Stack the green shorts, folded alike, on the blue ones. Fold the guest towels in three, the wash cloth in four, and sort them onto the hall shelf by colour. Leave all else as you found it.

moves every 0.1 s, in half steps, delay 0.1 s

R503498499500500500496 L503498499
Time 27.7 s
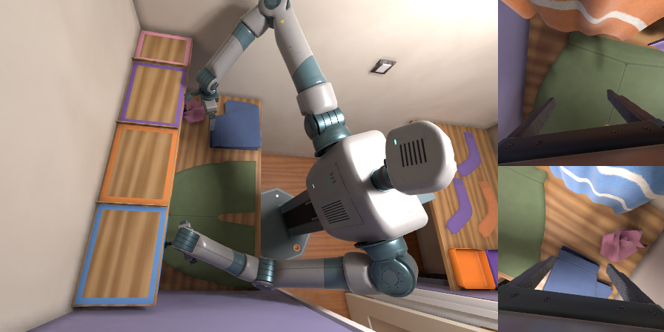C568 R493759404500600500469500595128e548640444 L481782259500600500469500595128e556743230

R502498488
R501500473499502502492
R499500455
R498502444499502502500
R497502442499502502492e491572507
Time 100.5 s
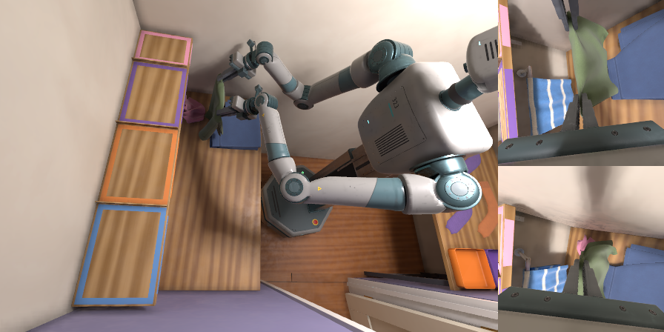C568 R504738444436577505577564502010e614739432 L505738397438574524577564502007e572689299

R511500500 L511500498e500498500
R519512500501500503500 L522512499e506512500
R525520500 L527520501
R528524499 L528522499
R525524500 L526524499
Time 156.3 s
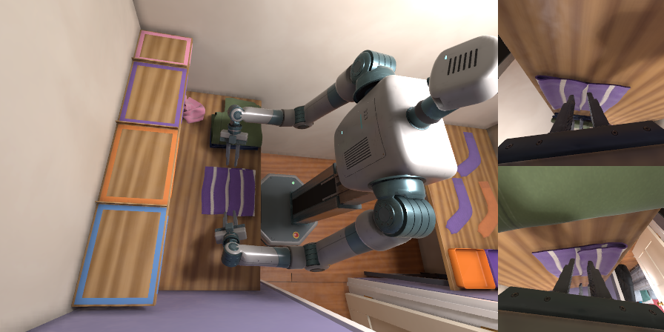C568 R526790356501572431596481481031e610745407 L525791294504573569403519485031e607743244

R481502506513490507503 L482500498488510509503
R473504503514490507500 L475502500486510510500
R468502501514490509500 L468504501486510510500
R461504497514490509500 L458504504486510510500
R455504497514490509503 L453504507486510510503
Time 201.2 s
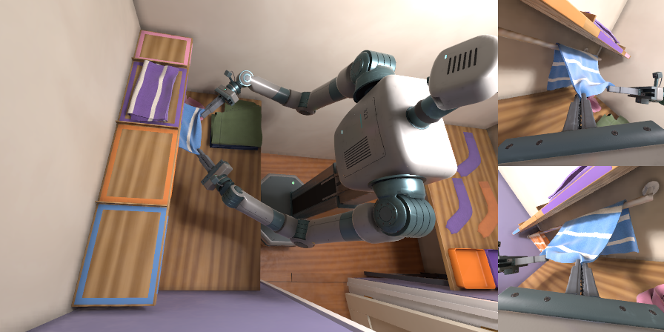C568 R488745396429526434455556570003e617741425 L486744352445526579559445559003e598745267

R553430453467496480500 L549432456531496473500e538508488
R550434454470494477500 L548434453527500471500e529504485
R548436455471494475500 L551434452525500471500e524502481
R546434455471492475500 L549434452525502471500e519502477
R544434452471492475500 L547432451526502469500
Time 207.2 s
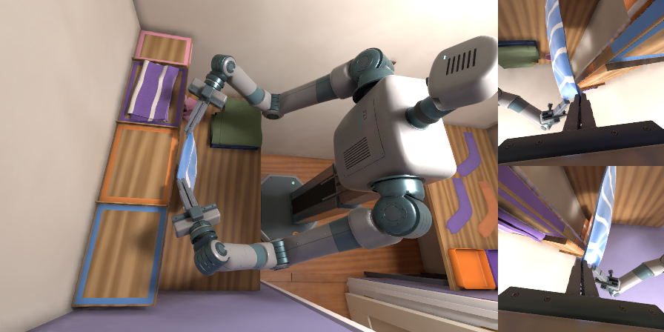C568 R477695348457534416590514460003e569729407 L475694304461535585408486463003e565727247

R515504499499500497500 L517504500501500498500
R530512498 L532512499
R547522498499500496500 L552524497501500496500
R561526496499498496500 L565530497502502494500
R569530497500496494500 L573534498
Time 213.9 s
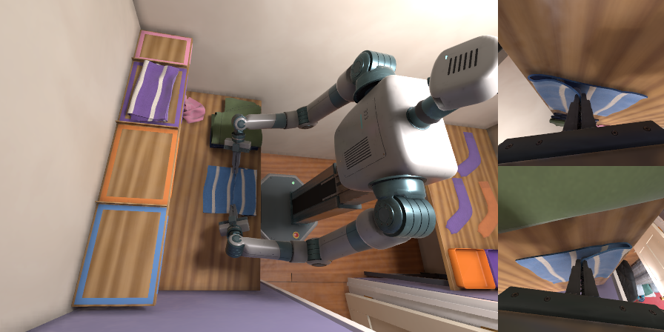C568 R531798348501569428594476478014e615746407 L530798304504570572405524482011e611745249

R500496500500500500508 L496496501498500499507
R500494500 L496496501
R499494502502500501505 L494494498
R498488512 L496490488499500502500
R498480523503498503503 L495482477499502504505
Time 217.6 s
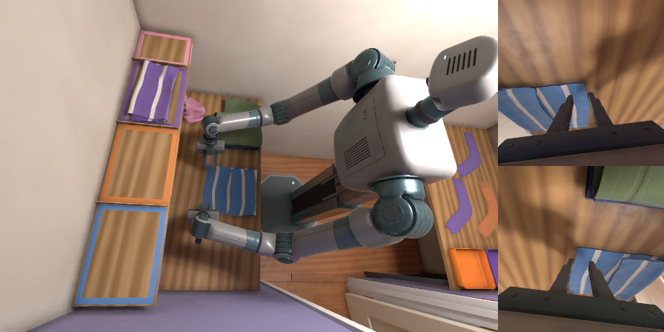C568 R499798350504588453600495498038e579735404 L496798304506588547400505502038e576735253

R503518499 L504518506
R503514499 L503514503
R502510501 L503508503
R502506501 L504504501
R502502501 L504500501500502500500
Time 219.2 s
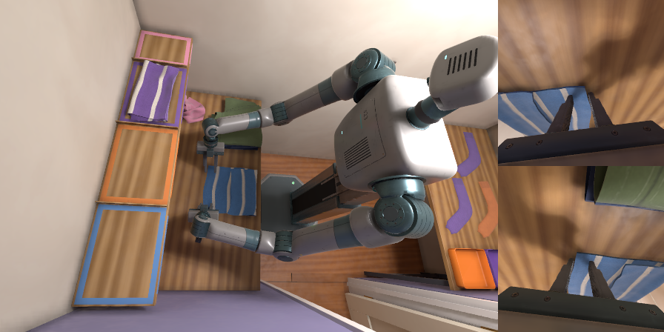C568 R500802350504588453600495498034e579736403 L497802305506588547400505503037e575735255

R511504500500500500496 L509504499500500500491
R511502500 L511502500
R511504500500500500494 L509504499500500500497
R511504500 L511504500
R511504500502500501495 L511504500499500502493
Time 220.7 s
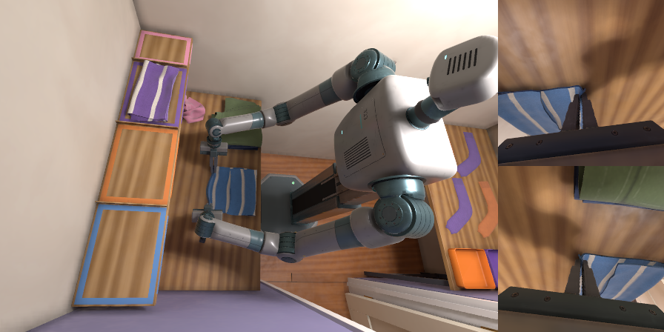C568 R503802349503588453600495498004e583737404 L501802305505588547400505502006e580737253

hold
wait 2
R506492500501500504500 L506492500499500504500
R508480501501500509500 L511480500499500508500
R513462498501500515500 L515462499499500515490
R516450497502498520500 L518448498502500520500
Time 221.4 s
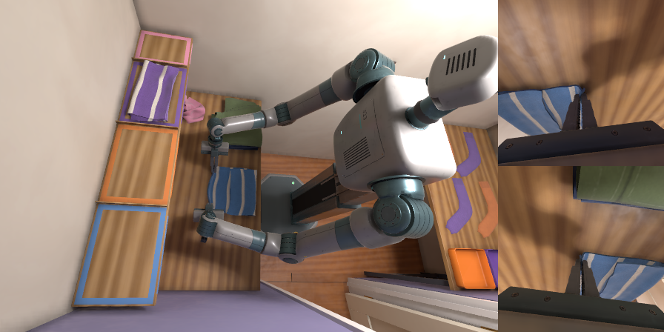C568 R504800350500588453600498498004e585738405 L501800305502589546400502502005e582737253

R522444497500498523500 L522444497501500522500
R525446500500498523500 L526444499503500522500
R532450501500500523500 L532448501503500522500
R536452500500500523500 L538450501501500522500
R540458499500500523500 L543458498500500523500
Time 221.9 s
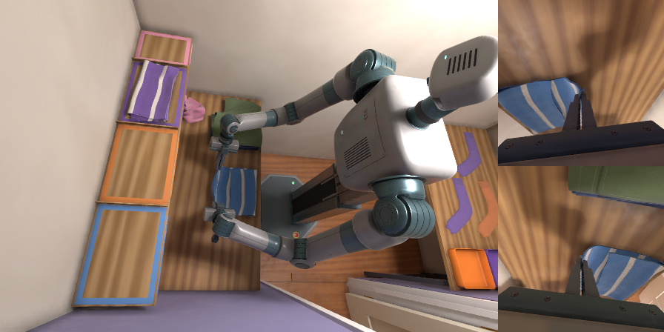C568 R509788349485588454599516498004e597742409 L507788304487587547401485502004e594741248

R545466499498500523500 L547464498500502523500
R549474498499500521500 L554472498501502522500
R551480499501500522500 L556478498501500522500
R555486500501500522500 L558484497501500522500
R558490499501500522500 L558488497501500522500
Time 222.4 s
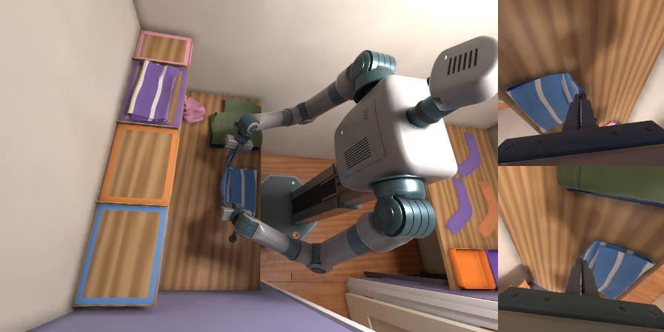C568 R520782349470584454594533498004e614744413 L518781304473584547405468502004e612744243

R558496499499500521500e588500521 L560494498501500522500
R556504498499500521500 L559502500501500522500
R553512500501498522500 L559510500501500522500
R553518500501500522500 L557518501502500520500
R551522499502500520500 L556524498502500520500e593482488
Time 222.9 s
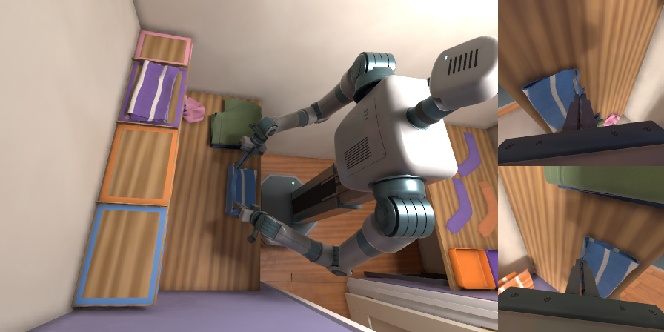C568 R532782349457578454588548499004e634744417 L531782304459578547412453502004e634743240

R551528501500500519500 L553528500500500519500e587480488
R544532501500500519500 L551536499500500519500e583478493
R540538499500500517500 L547542500500500517500
R536540500501500515500 L542546500501500515500
R534542499500500513500 L536546500500500513500
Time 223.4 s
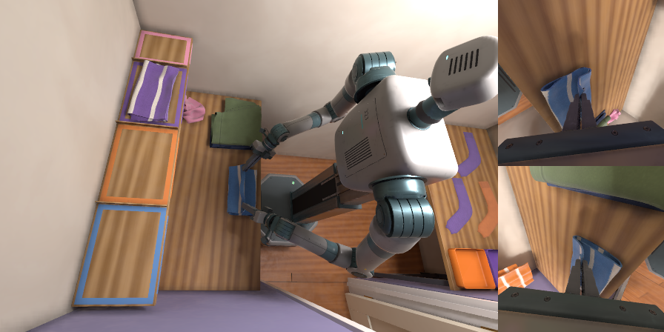C568 R542789349448572454581558499004e653741418 L542789304450572548419442502004e653739238

R526538499500500511500 L528542499500500511500
R517530500499500508500 L520534498
R509518499 L511520500501500504500
hold
hold
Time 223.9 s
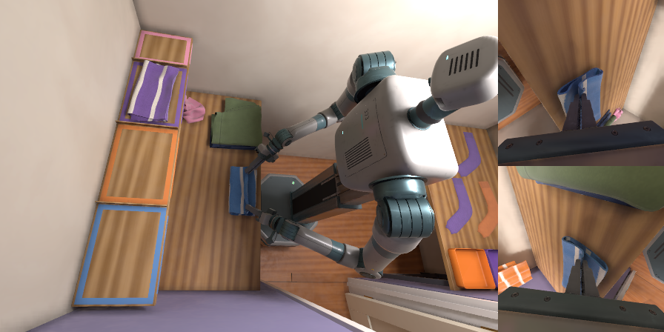C568 R547797349442568454576564499004e660739418 L547797304445568548423436502004e661736238

hold
hold
hold
R500498500
R498498499
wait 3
R502498501500500494514 L501498498500500494514
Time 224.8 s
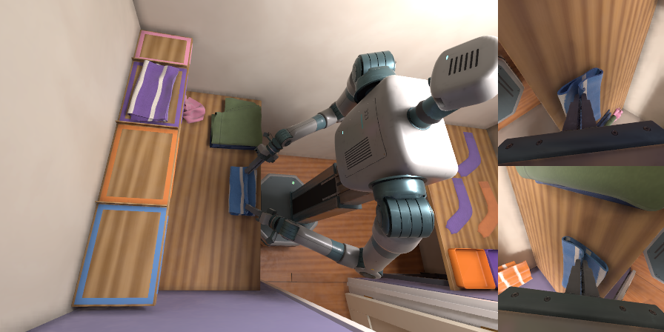C568 R547797348443568454577564499004e660739418 L547798304445568548423436502004e661736238

R504496499500500487513 L501496498500500487513
R506494500500502477500 L501494498500500477500
R506496500500502470511 L500494500498500470511
R506496500500500464500e446514502 L500494500497500465500
R506496500498500463525 L497494501498500463517
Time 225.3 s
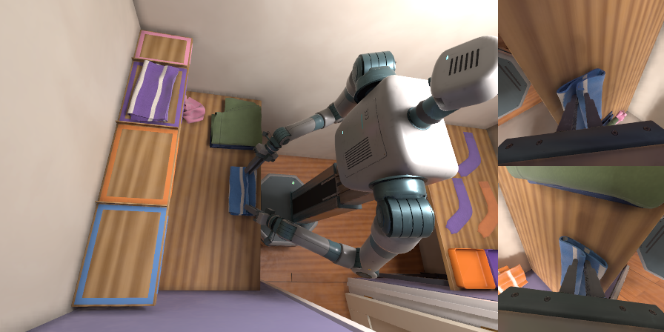C568 R547796349451574454584554498017e656740417 L547797303453574548416446502025e656738238

R506496500498500463500 L497494501500500464500
R504498499500500464515 L498496499500500464515
R503498499501500462500 L500498500498500463500
R500498500501500462515 L498498499498500463515
R497498501499500461500 L496498499499500461500
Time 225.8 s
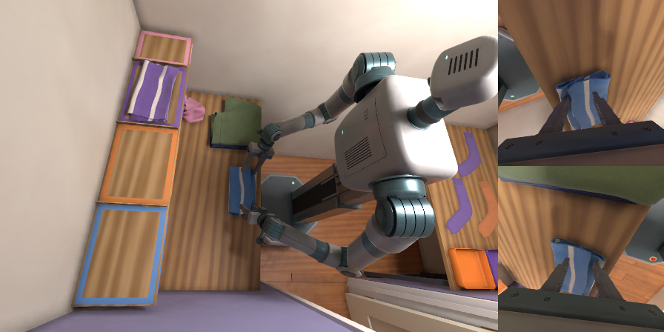C568 R548796348471584454595531498057e642744416 L547796303474584547405469502057e641742239

R496498501498498463508 L496498499500500464508
R496498501498498470500 L496496501500500470500
R496498501499500478500 L497498501500500477500
R497502501500500487500 L500502500
R500506500 L502506501
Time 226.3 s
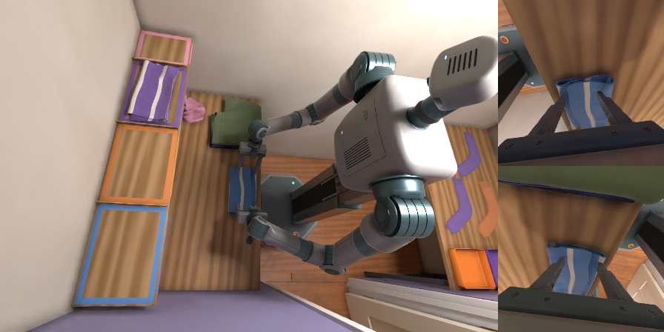C568 R547796349496588453600503498080e627745414 L545796303498588547400497502080e626744242

R502510501 L504508499
R503510499 L502510501
R502510501 L502512501
R502510501500500500494 L502512501500500500494
R511506500 L511506500
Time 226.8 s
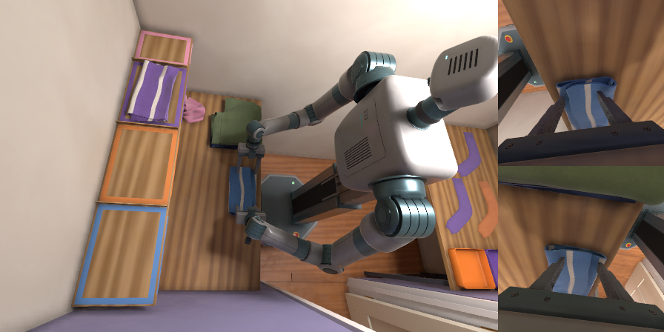C568 R547798348499588453600500498080e626745413 L546798303500588547400499502080e625744242

R522502499500500500490e516498510 L522500499500500500490
R530498500500500500490 L529498497500500500490
R532498501500500500495 L530498498500500500497
R530498500 L528498499e519496488
R528500499500500500494 L530498500500500500492
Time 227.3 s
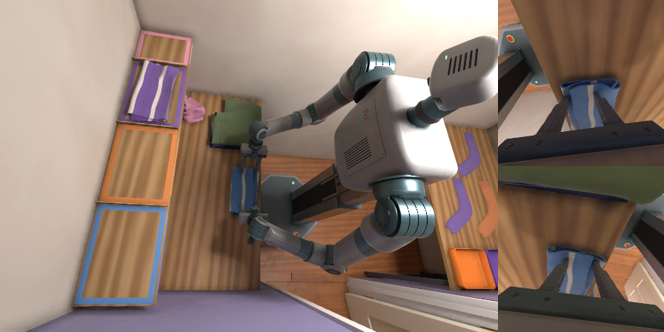C568 R551799348499588453600500498060e629745415 L550799303501588547400500502061e628744241

R530500500 L530500500
R532498501500500500494 L530500500500500500495
R532498501 L530500500
R528498499 L528498499
R518498498 L521498501
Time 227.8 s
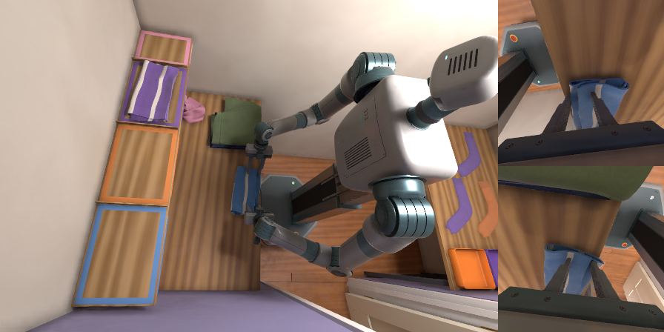C568 R557799348499588453600500498048e635745416 L556799303500588547400500502048e634743239

R509498499
hold
R502500501500500500505 L502498501500500500505
hold
R502498501500500500497 L502498501500500500497
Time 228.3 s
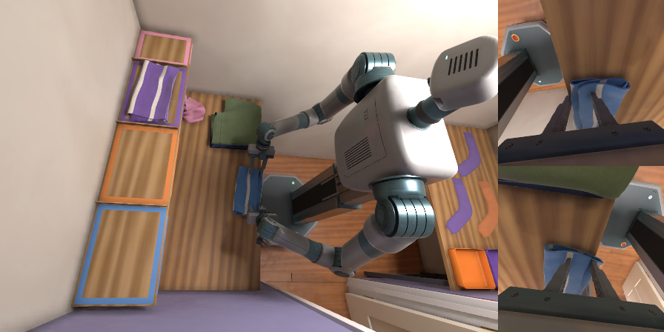C568 R559799348499588453600500498053e637744416 L558799303501588547400500502053e636743239

hold
R502498501500500500497
hold
hold
hold
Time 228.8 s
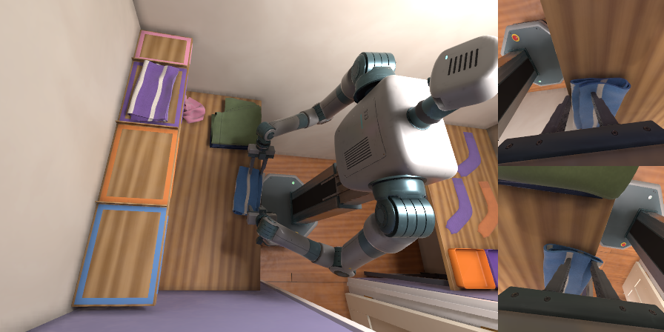C568 R559799348499588453600500498048e637744416 L558799303501588547400500502050e636743239

hold
R503500499
R504500499500500500505
hold
R502498501500500500495
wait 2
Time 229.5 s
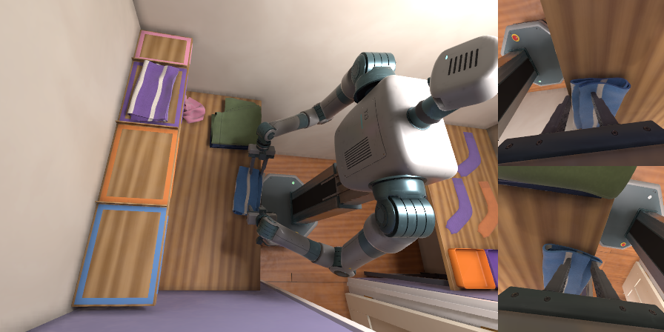C568 R560799348499588453600500498048e637744416 L558799303501588547400500502050e636743239

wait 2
R504496499499500502503 L503496499496500501500
R505492498497500503506 L503494497493500502505
R508488496494500506500 L504490495489500502500
R510486495493500508503 L505490493486500504500
R513486494492500510500 L505490493483500505500
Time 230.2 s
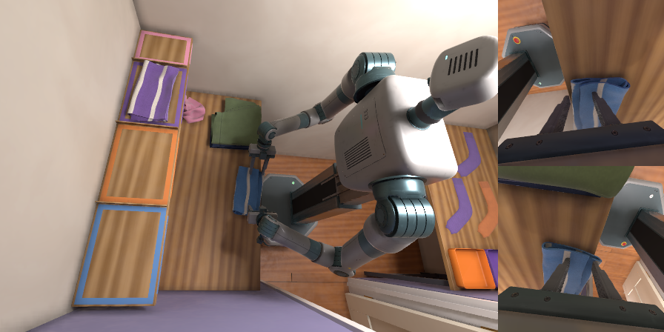C568 R560798348497588452600502498054e639744416 L559798302500590544400499502055e636743239

R513490494490500509500 L504494495483502505500
R513494494490500509500 L504496495482500504500
R513500494491500507504 L502500494482500504500
R513502492491498507500 L502504494482500504500
R513506492489498507500 L502506494482500504500
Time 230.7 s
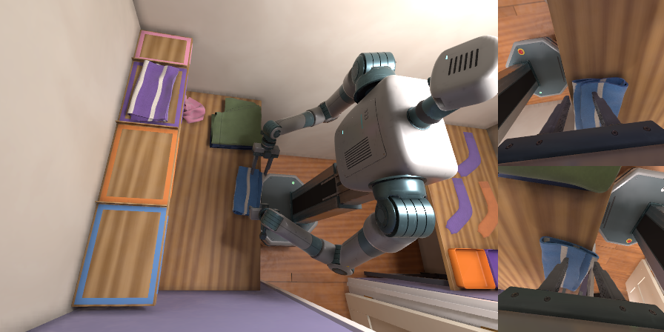C568 R563796347492584446600508498061e646743418 L559797301497595531400496502055e636743241

R513508492489498507500 L506508496480498503500
R512510496491500507503 L506510496480498503504
R510510495492500506500 L505510498483498505500
R510510497494500504500 L503510497488500504497
L503506497493500502500
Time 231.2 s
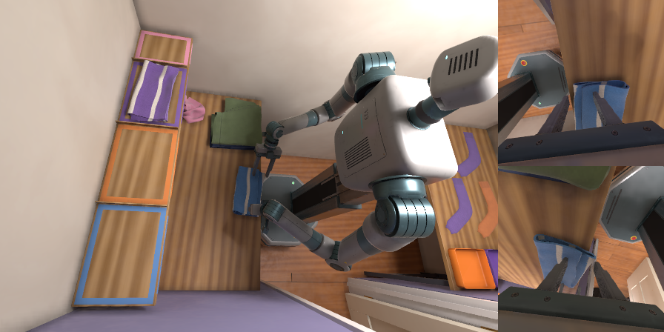C568 R565798345488579440599513498064e651741420 L559799300494598518400494502059e635744245

L501502498
R503500499
hold
hold
hold
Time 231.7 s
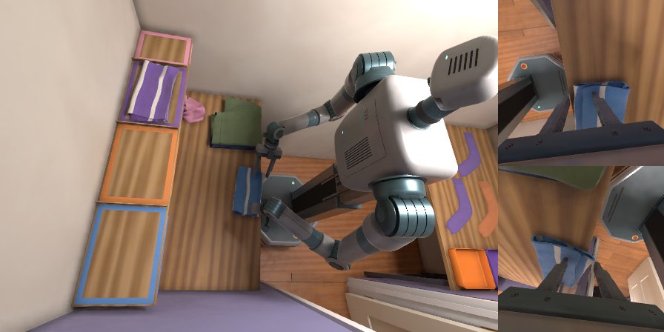C568 R566799345487578439599514498064e652741420 L559800300493599514400493502056e635745246

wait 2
R501502498 L503502499
R501504498 L501504498
R501504498 L501506498
R501504498 L501506498
R501504498
R501504498 L503504497
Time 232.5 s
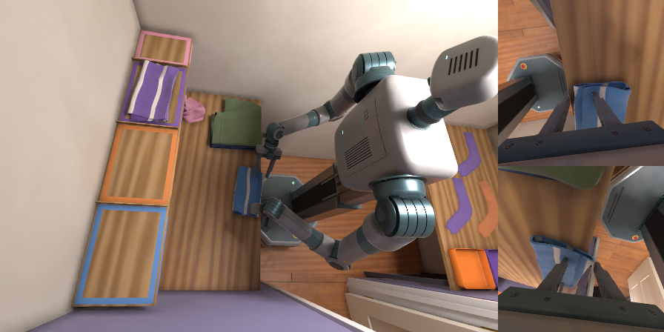C568 R566800345487578439599514498064e652741419 L559801300493599514400493502056e635745246

R501504498 L501506496
R498502499500500500491 L499504497500500500492
R492500499 L494502498
R487498500500500500483 L490500499500500500488
R487500500 L489500500
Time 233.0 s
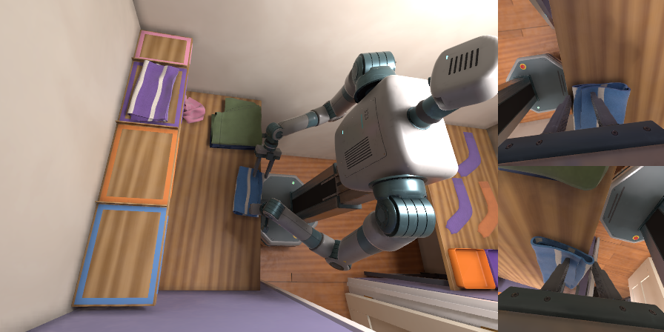C568 R565801344487578439599514498056e651741419 L559802299493599514400492503048e635744245

R487500500500500500490 L489500500498500499490
R487500500 L489500500498500499490
R489502500500500500490 L490502499500500500490
R489502500500500500490 L489502500500500500490
R490502499500500500490 L490502499500500500492
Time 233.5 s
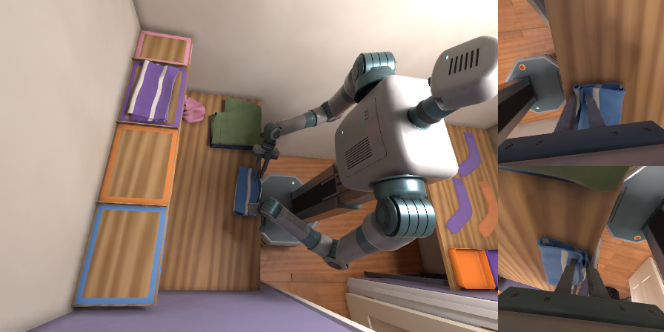C568 R562801344487578438599514497027e649742419 L557802299493599513400493503022e633745246

R489500500500500500490 L489500500
R489500500500500500491 L488502498500500500492
R487502500 L487502500
R489502500503500499494 L488502498500500500495
R491502501503500499494 L490502499500500500495
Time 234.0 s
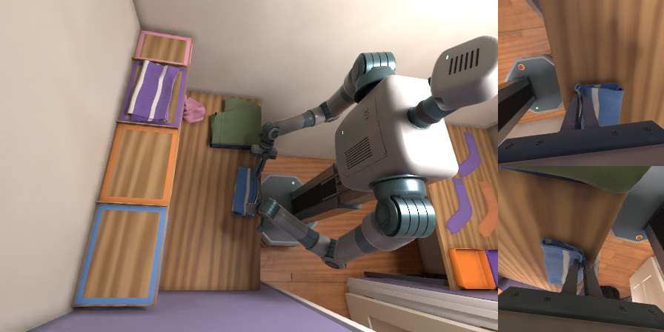C568 R559800344487577438599515497012e646742418 L554802300493599514400493503009e630745247

R495502502503500499494
R497504501502500501494
R499504502502500501495
hold
hold
hold
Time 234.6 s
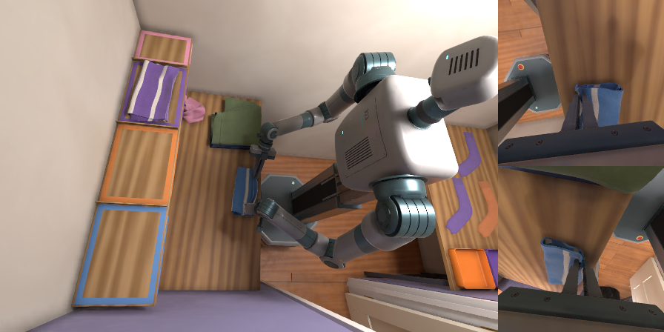C568 R558800344487578438599515497011e645743418 L553802300494599514400493503007e629745247

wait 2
R496490501501500503500 L496486499500500506500
R489474500502500507500 L490468499500500513500
R480452503502500513500 L484446498500500519500
R471436505500498517500 L478432501500500525500
R466428507502498520500 L473424503501500528500
R462430506501498522500 L470426502500498530500e510496489
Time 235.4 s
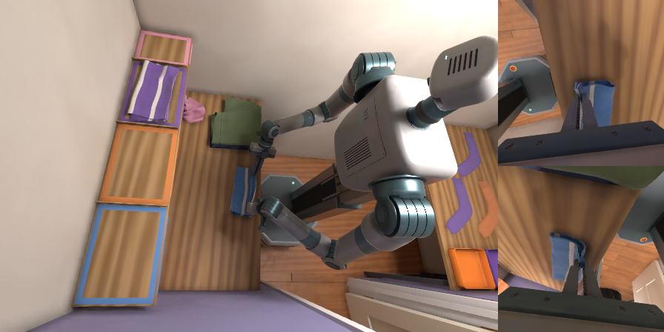C568 R555794344482577439598521498010e645743419 L550794299484598514401483503007e632745246

R456436504500500523500 L465432503500498530500e507496487
R450442504499500527500 L461440501499500532500
R444444503500500530500 L453444502501500532500
R439444504499500532500 L448446503501500532500
R432446506501500532500 L439448504501500532500
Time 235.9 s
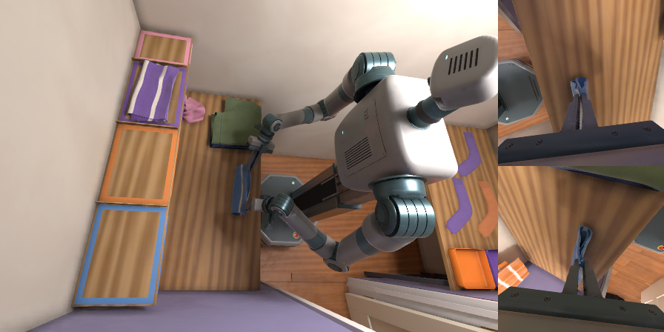C568 R544779345469573439592539499010e642742420 L542779300461591514408461502006e633744244

R426450506501500532500 L433452504499500532500e482502498
R420456504501500532500 L427456504499500532500
R420460504500500530500 L425460503500500530500
R431468503499502527500 L433468504501500526500
R448476503499502521500 L447478505501500522500
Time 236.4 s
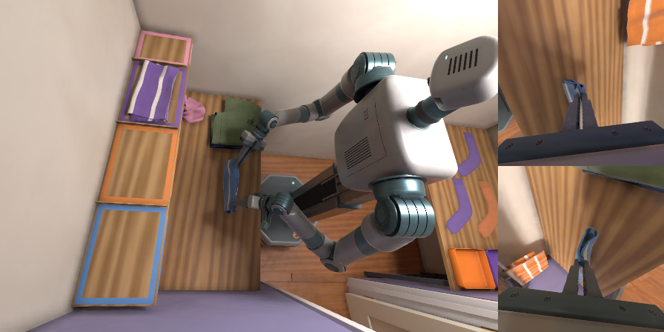C568 R529770346454565439582557499010e635743420 L528769301443581514419442502006e629745244

R470486502 L471488503
R489492502500500506500 L489492500
hold
R502500501501500503500
hold
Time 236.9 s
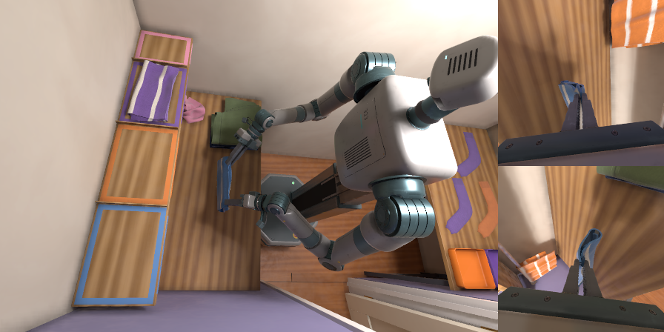C568 R519766347447559439575566499010e632744420 L519766302434574515426433502006e628745245

hold
R503498499
B499499503
B497496514
B493492530
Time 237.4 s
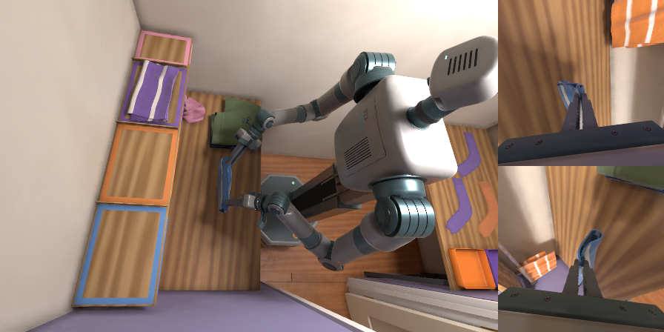C568 R519766346447559439575567499010e632744420 L519766301434574514426433501006e628745245

B490488545
B488485557
L504498501499500502500 B486483564
B485483567
B486483566
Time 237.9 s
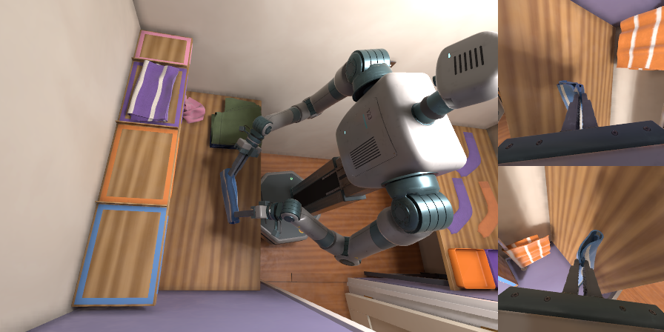C568 R524766331458559431573567512010e622744423 L531766286432574503427433489006e649745250

L500498500 B487484560
B489487549
B493491534
B497496518
hold
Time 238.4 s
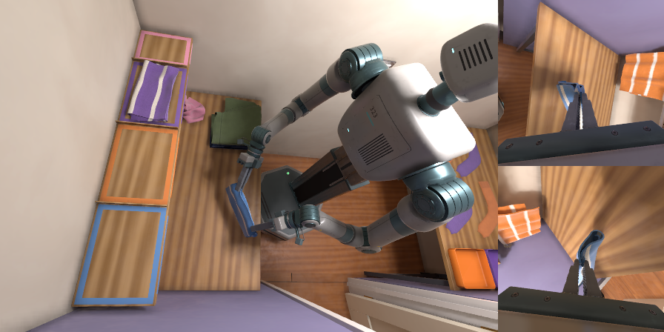C568 R532766316472559424570567526010e610744424 L548766273433573489430433475006e671745261

hold
hold
hold
hold
hold
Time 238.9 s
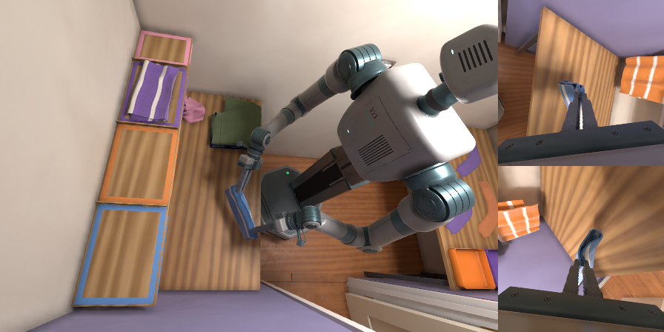C568 R532766314473559424569567527010e609744424 L549766272433573488431433474006e672745261

hold
hold
R492490504499504502500 L482490502497502501500
R484480509499510504500 L460480505495504502500
R470466513498518506500 L430464507490508503500
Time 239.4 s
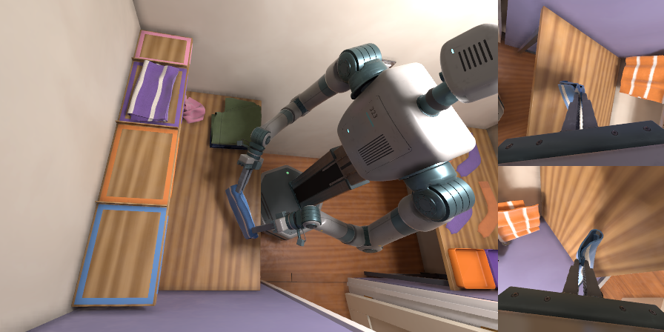C568 R532766314473559424569567527010e610744424 L548765272433573488431433474006e671745261

R459454515500522506500 L411454507488512504500e398500487
R451446512499526508500 L401444505487514506500e386494481
R445442510497526508500 L400440501485514505500e388488480
R444438508497528508500 L404436500485514505500e392484483
R444432510497528508500 L409432500485514505500e393478484
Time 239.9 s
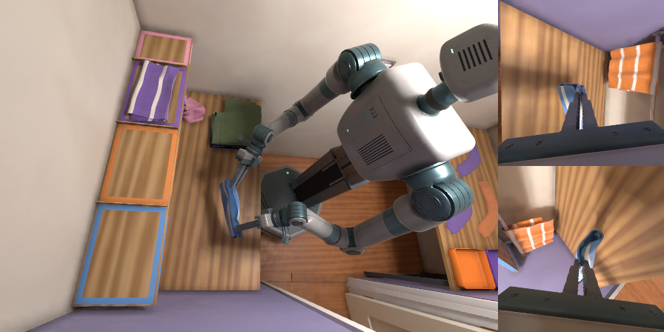C568 R523756317458556429570570514010e612746417 L528756273430570487431429487006e649745259

R442430509497528509500 L413430501485514505500e398476483
R438428508497526509500 L415428502487512506500e400472488
R435426505497518508500 L415426500487504506500e400470501
R430422501499508508500 L414424497488494509500e400468513
R422416498499502508500 L415420493488488509500
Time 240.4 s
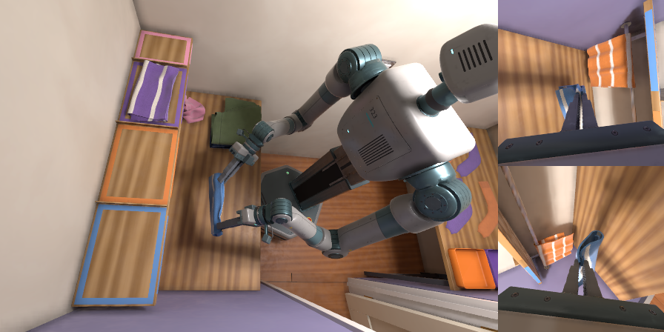C568 R509741318442552437567574500010e608747404 L508740273426566487433425501006e626739257

R416410498499500510500 L419414490488486509500
R419406495499500510500 L426408487488486509500
R429404490499500508500e395470473 L438404484488486509500e414452514
R446404485500500506500 L451404483491488507500
R459404479500500506500 L462404480492492506500
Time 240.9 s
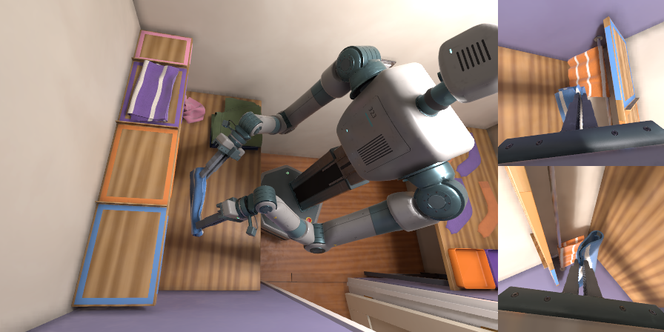C568 R492723317439548437563578499010e585743397 L491723271424561475437422501006e604731262

R471402468 L472402471494494504500
R478398454 L481398457e440448477
R483396439 L486396442e446444462
R485396427 L489396430e449440452
R485400423 L486400425
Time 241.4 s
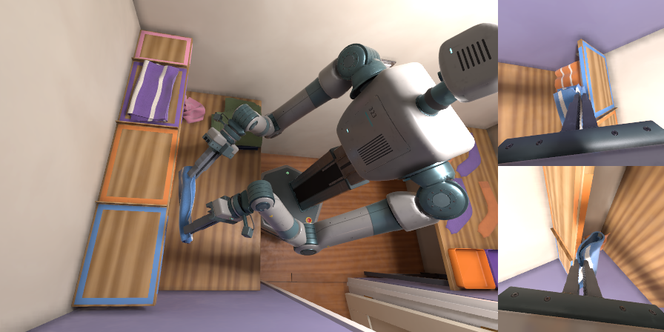C568 R482699308438547437560580499010e565735384 L482699264424557469440420501006e590719259

R485408423e433436419 L484404424
R483420428e444438429 L480418429
R477432433e454442439 L475432434499500502500
R458444439499500504500e459446449 L459446437499500504500
R440454441e458446458 L439452438
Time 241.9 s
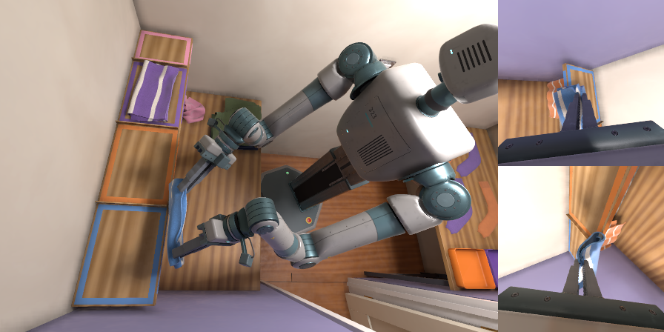C568 R478681293438547437561580499010e551720366 L478681248424557469440420501006e580706249

R418462444498500506500e457444466 L417460441499500504500
R402468446e455440471 L403466445499500504500
R391476453498500506500e455438478 L398474451500500506500
R390482463e455438482 L399482460
R393490473e458440487 L399492468
